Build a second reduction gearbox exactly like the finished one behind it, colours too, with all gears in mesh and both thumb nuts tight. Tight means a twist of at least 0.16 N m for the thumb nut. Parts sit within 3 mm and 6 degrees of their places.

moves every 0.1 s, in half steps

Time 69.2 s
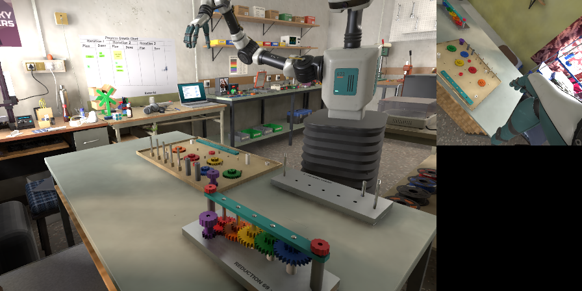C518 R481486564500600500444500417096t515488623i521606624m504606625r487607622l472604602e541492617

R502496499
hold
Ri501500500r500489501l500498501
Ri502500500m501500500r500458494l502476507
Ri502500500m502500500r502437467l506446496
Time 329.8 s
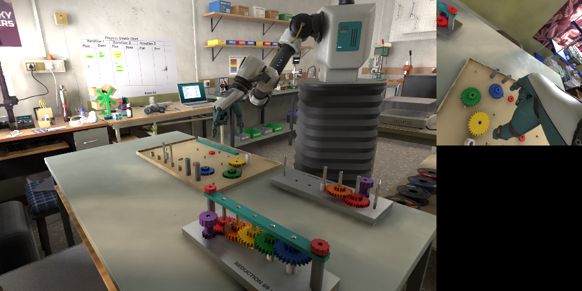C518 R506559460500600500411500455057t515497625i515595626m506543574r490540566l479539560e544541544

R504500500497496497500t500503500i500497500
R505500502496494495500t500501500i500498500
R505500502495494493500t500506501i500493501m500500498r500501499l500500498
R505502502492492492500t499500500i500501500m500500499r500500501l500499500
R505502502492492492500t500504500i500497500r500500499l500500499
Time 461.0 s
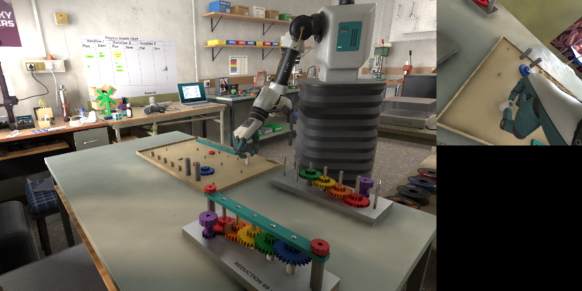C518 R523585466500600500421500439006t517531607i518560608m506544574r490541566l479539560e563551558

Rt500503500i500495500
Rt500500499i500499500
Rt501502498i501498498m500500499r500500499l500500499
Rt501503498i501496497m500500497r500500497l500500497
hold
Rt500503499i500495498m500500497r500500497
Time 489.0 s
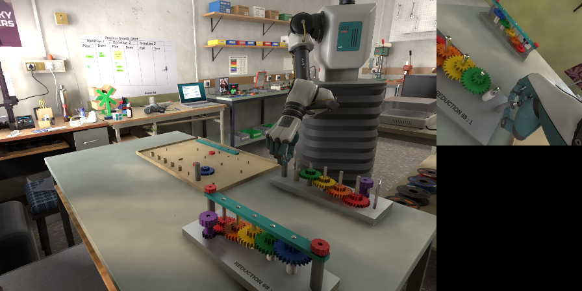C518 R546577429496600501437498423005t517532607i519559608m506545564r490543557l478542552e587548522

R503502501t501502498i501495497
Rm500499501l500499500
R503496501m500499502r500500501
hold
Rm500500501
hold
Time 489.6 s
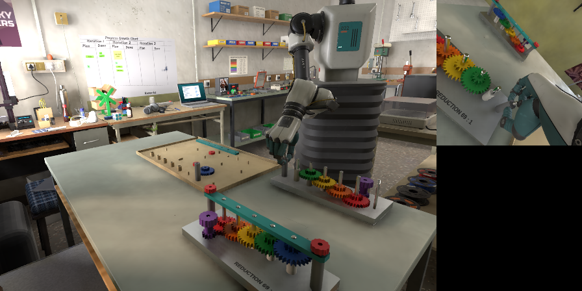C518 R546577429496600501437498423004t518532606i519559608m506544565r490543558l478541552e587548522

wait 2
R500496500i500495498
R500492500t500501499i500498499
R501488502t500499500i500501500
R501480502t500497501i500503500
R499470503t500495501i500505500
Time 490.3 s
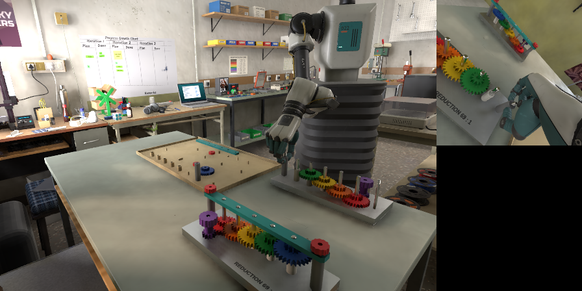C518 R546575429496600501437498423007t518531607i518561608m506544565r490543558l478541552e587548522

R498460501t499489499i499514499m500499503r500499503l501499502
R500456500t498490500i498512499m500499505r500498504l501498503
R504456498t499494500i499507499m500500506r500500504l501499505
R506464500t499499500m500500505r500500503
R504474500m500500504r500500502l500500503
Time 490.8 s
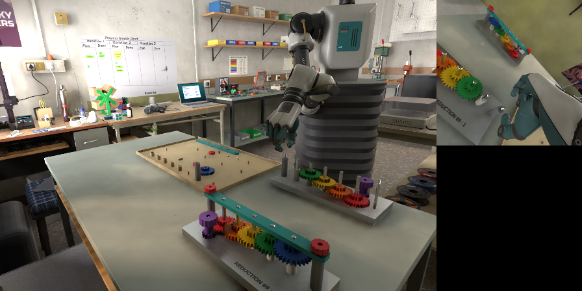C518 R546566429496600501437498423023t517520607i517573607m506544572r490542563l479539557e587546518

Rr500500502
Rr500500502l500500502
Rr500499501
R503496503r500499501
hold
R499496503
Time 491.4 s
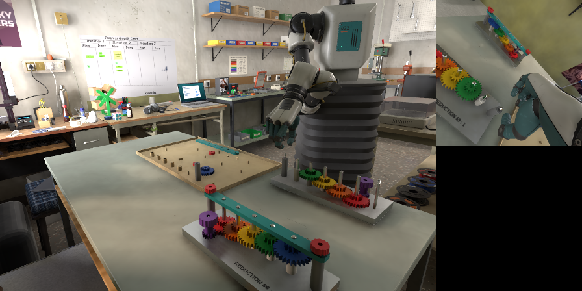C518 R546565429496600501437498423022t517521607i517573607m506543574r490541565l479539560e587546518

R493494505
R482490509
R467488516500502500500
R448490521500506500500
R431496526500512500500
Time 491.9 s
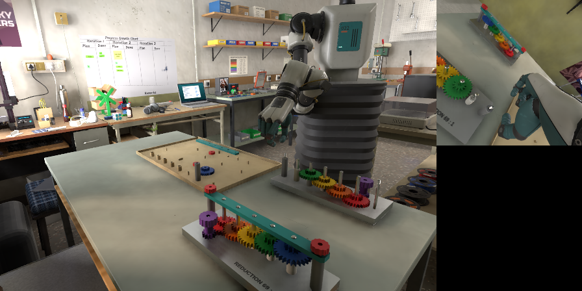C518 R539563432496600501435498424022t517521607i517573607m506543574r490541566l479539560e580546520

R417500530499514498500
R412502534499516498500
R410502539499518498500
R414504542499518498500
R417502541499516498500
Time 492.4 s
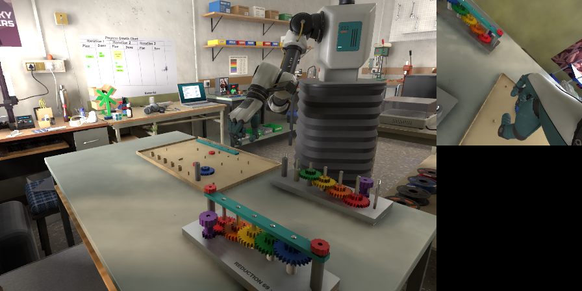C518 R517565441498600501425499434022t517521607i517573607m506543574r490541566l479539560e560545528

R417502541499516498500
R416508537499518498500
R414516533500518500500
R424530525498516501500
R437548515498516501500
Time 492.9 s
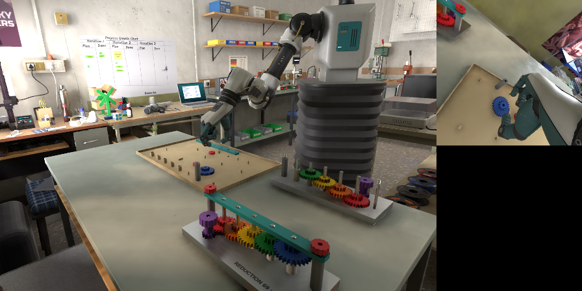C518 R495569449499600501416500446022t517521607i517573607m506543574r490541566l479539560e545539536

R456556508499512498500
R472548501
R484536498
R493522499
R497510499
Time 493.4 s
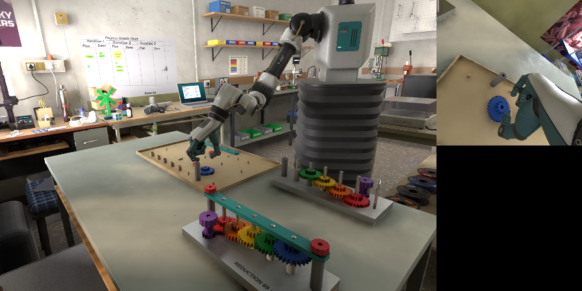C518 R487581450501600501413501450022t517521607i517573607m506543574r490541566l479539560e545539534

hold
hold
R503496501
hold
hold
R503500501
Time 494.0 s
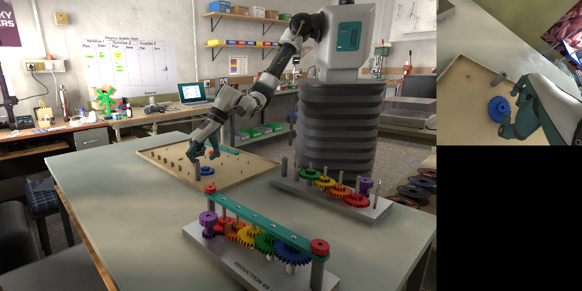C518 R487582450500600501413501450022t517521607i517573607m506543574r490541566l479539560e545539534

R504504500
R505508502
R505508502
R503508503
R503508501
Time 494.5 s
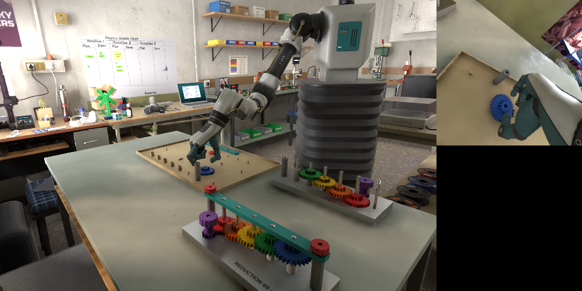C518 R487585450500600501413501450022t517521607i517573607m506543574r490541566l479539560e546540534

R502508499
R502508499
R503508501
R503510503
R505510502
